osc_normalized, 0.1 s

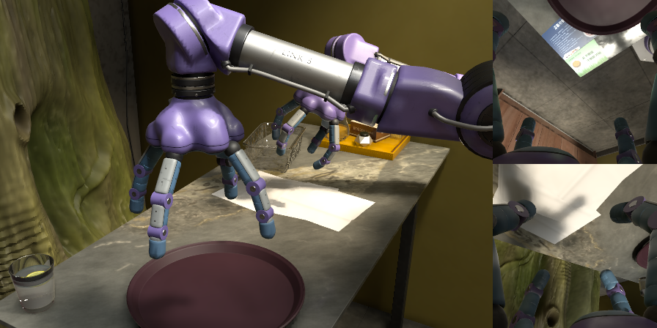R 639 -468 161, 41 4 -91, 52 81 27, 127, tips 0 -76 179, 70 0 179, 0 70 179, -70 0 179. L 777 137 282, -1 7 -100, -31 -95 -6, 195, tips 0 110 179, 110 0 179, 0 -110 179, -110 0 179. Camera 629 833 660, 10 -92 -39, -99 -11 -1

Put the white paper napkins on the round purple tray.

[0.017, -0.035, -0.061, -0.005, 0.098, 0.006, -0.23, 0.000, 0.008, -0.003, 0.000, 0.000, 0.000, 0.000, 0.000, 0.000, 0.000, 0.000, 0.000, 0.006, 0.084, 0.000, 0.012, 0.000, 0.025, -1.00, 0.000, 0.000, 0.000, 0.000, 0.000, 0.000, 0.000, 0.000, 0.000, 0.000, 0.000, 0.000]
